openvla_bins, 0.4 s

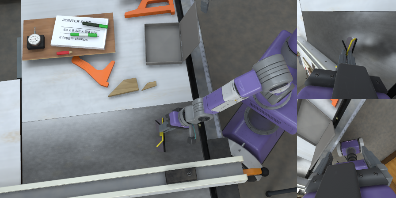R 257 -401 1665, 2 39 92, 61 -73 29, 94. L 59 115 1601, -60 35 72, 80 16 58, 8. Camera 1588, -2 -39 -92

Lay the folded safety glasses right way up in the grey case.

128 128 128 128 128 128 255 125 71 122 148 164 89 14
